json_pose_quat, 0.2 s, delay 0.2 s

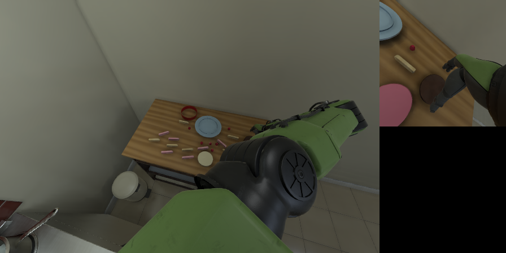R 126 -660 957, -10 9 -99, 60 -79 -13, 96, tips 15 -13 123, 23 106 124, 6 105 126, -10 42 61. Base. Camera 104 -50 1689, 42 -39 -82, -68 -73 0
{"arm": {"position": [0.126, -0.660, 0.957], "rotation": [0.060, -0.945, -0.320, 0.032], "gripper": 0.096, "thumb": [0.015, -0.013, 0.123], "index": [0.023, 0.106, 0.124], "middle": [0.006, 0.105, 0.126], "ring": [-0.010, 0.042, 0.061]}, "base": [0.000, 0.000, 0.000]}

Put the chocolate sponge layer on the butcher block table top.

{"arm": {"position": [0.144, -0.659, 0.986], "rotation": [0.140, -0.904, -0.403, -0.023], "index": [0.023, 0.105, 0.124], "middle": [0.006, 0.106, 0.125], "ring": [-0.010, 0.041, 0.066]}}
